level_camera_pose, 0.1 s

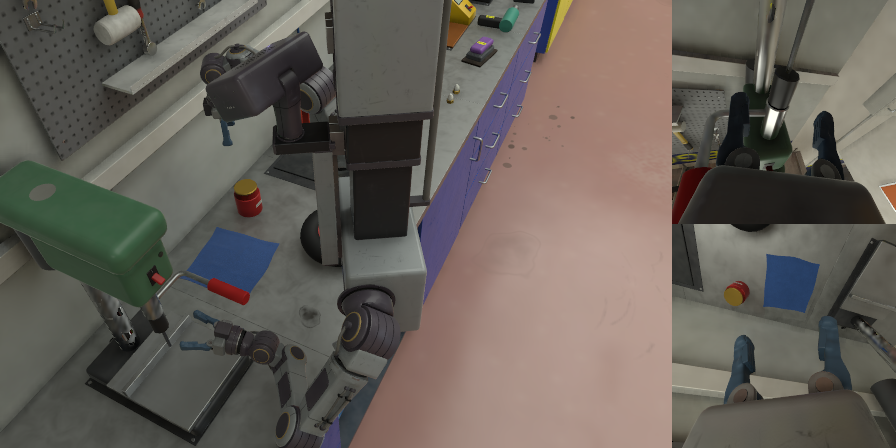R -313 837 1154, 0 100 0, 6 0 -100, 72. L -387 1089 717, -97 -16 19, -19 0 -98, 72. Base. Camera 2245, -3 72 69, 100 4 0
R422709538500600500506500400072 L403772429403484519481500402072 B500500500

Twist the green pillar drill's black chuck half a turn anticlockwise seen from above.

done
